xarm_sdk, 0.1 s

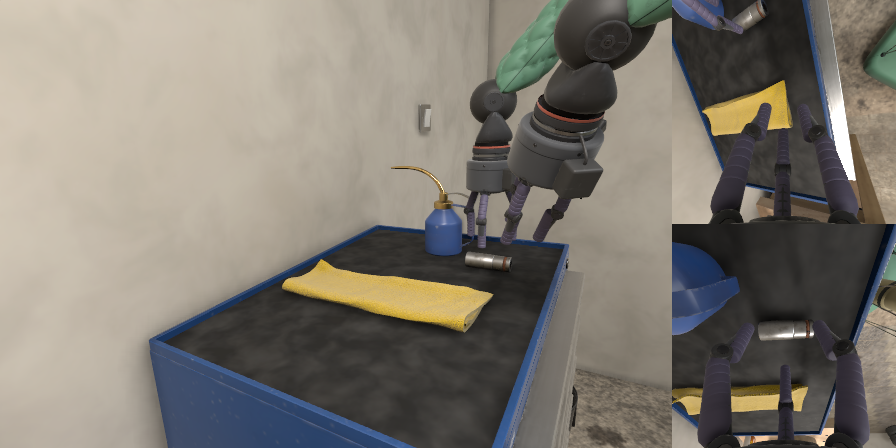R 379 -557 62, 0 0 -100, -96 27 0, 75. L 465 -344 143, -6 -48 -88, -81 53 -24, 36. Camera 793 110 289, -18 -95 -24, -98 20 -6
right.set_servo_cartesian([378.5, -556.6, 61.9, 180.0, -0.1, -105.5])
right.set_gripper_position(624)
left.set_servo_cartesian([465.5, -343.6, 142.7, -164.6, -24.8, -129.9])
left.set_gripper_position(300)

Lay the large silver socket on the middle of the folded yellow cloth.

right.set_servo_cartesian([376.0, -557.8, 48.1, 180.0, -0.1, -105.5])
left.set_servo_cartesian([465.4, -343.6, 142.8, -164.6, -24.8, -129.9])
